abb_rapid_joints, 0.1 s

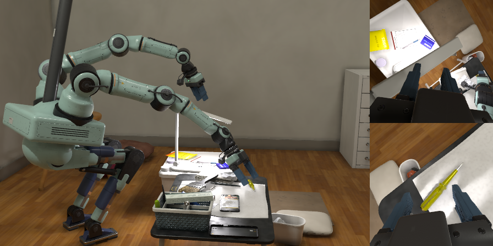R joints 13 83 -45 34 -13 26 82, 503 -521 292, 23 -58 -78, -96 -29 -7, 77. L joints -38 61 -9 46 -29 50 42, 549 -144 589, 41 -11 -91, -2 -99 11, 40. Torso joints 6. Camera -751 -1735 914, 59 78 -21, 80 -60 -1
T_ROB_R: MoveAbsJ [12.6,82.8,-45.3,33.5,-12.8,26.3,81.6], vmax, fine, tool0;
T_ROB_R: g_MoveTo 77.0;
T_ROB_L: MoveAbsJ [-38.4,60.7,-9.1,46.0,-28.6,50.4,42.1], vmax, fine, tool0;
T_ROB_L: g_MoveTo 40.2;
Set_torso [6.1];

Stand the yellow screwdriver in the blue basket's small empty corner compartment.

T_ROB_R: MoveAbsJ [14.1,84.5,-44.8,30.0,-12.4,27.5,81.5], vmax, fine, tool0;
T_ROB_L: MoveAbsJ [-43.6,46.8,-12.2,67.3,-31.1,44.9,47.7], vmax, fine, tool0;
T_ROB_L: g_MoveTo 75.6;
